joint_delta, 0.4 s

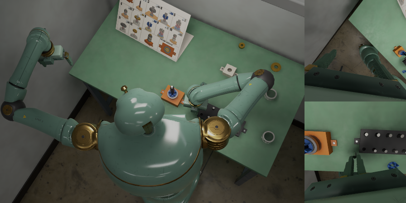R joints 82 46 -123 132 77 -79 -47, 265 -190 932, 1 0 -100, -25 -97 0, 10. L joints 107 74 -82 103 153 -141 86, 394 419 1251, 0 0 -100, 0 -100 0, 110. Torso joints 448. Base. Camera -265 -117 2548, 34 8 -94, 0 -100 -9

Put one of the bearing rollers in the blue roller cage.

R535325549409618485554490 L501500500500501500501500 B500500500
